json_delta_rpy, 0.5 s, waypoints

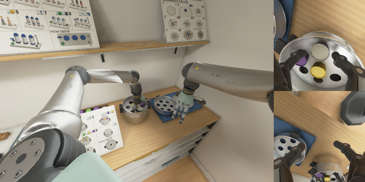R 625 61 239, 0 0 -100, -100 -2 0, 65, tips 0 -42 145, 23 102 129, 0 40 147, -23 102 129. L 577 341 133, 20 -5 -98, -95 23 -21, 56, tips 0 38 145, 23 -102 129, 0 -36 147, -23 -101 130. Base. Head 36 35. Camera 128 54 686, 66 47 -58, 58 -81 0

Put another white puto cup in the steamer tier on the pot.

{"right": {"position": {"x": -0.2, "y": -0.2, "z": 0.2}, "grip": 0.52, "thumb": {"thumb_x": 0.0, "thumb_y": -0.4, "thumb_z": 0.0}, "index": {"index_x": 0.0, "index_y": -0.4, "index_z": 0.6}, "middle": {"middle_x": 0.0, "middle_y": 0.4, "middle_z": 0.0}, "ring": {"ring_x": 0.0, "ring_y": -0.4, "ring_z": 0.6}}, "left": {"position": {"x": -18.6, "y": 43.5, "z": 34.9}, "rotation": {"roll": -0.1, "pitch": 0.0, "yaw": -6.7}, "grip": 0.46, "thumb": {"thumb_x": 0.0, "thumb_y": 1.1, "thumb_z": 0.0}, "index": {"index_x": 0.0, "index_y": 0.0, "index_z": 0.2}, "middle": {"middle_x": 0.0, "middle_y": -0.9, "middle_z": 0.0}, "ring": {"ring_x": 0.0, "ring_y": -1.2, "ring_z": -1.2}}, "base": {"forward": -0.1, "left": 0.2, "turn_left": 0.0}, "head": {"pan": -0.1, "tilt": 0.0}}
